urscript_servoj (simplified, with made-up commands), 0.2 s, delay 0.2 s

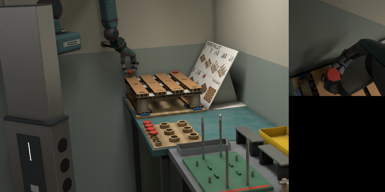R joints 17 46 130 -33 0, 489 -114 138, 0 0 -100, 96 -29 0, 28, tips 16 25 124, 21 67 125, 4 68 125. Torso joints 868. Base. Camera -1341 -1272 563, 83 49 -25, 49 -87 -6
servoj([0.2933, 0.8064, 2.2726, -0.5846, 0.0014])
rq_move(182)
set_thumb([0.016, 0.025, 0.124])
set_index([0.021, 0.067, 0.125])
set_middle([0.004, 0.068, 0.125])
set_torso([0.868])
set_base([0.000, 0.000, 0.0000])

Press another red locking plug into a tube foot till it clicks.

servoj([0.2860, 0.8615, 2.2490, -0.6167, 0.0001])
rq_move(223)
set_thumb([0.017, 0.034, 0.122])
set_index([0.021, 0.061, 0.123])
set_middle([0.005, 0.065, 0.124])
